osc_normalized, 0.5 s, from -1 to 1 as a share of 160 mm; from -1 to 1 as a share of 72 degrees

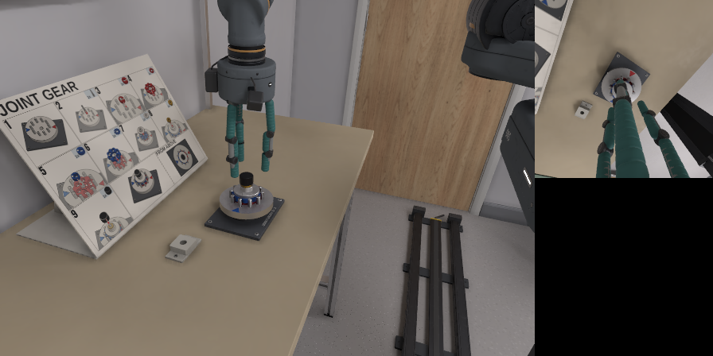R 570 -54 121, 1 -2 -100, -26 -97 2, 58. Base. Camera 303 548 464, 30 -81 -50, -93 -36 2

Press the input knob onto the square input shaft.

[0.035, -0.131, 0.326, -0.383, -0.155, 0.002, -0.09, 0.000, 0.000, 0.000]
